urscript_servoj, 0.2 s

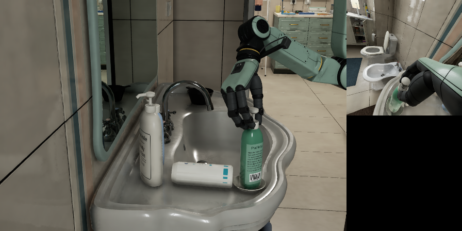R joints -21 -11 130 32 -92 -13, 341 254 192, -28 22 -94, 65 76 -1, 21, tips 19 35 148, 31 76 149, 7 76 150, -14 52 68. Torso joints 793. Camera 436 1251 548, 11 -94 -33, -99 -11 0
servoj([-0.3602, -0.1891, 2.2747, 0.5663, -1.6094, -0.2203])
rq_move(208)
set_thumb([0.019, 0.035, 0.148])
set_index([0.031, 0.076, 0.149])
set_middle([0.007, 0.076, 0.150])
set_ring([-0.014, 0.052, 0.068])
set_torso([0.793])

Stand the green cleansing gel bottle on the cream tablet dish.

servoj([-0.3611, -0.1922, 2.2664, 0.5647, -1.5980, -0.2263])
rq_move(240)
set_thumb([0.019, 0.039, 0.147])
set_index([0.031, 0.074, 0.149])
set_middle([0.007, 0.074, 0.149])
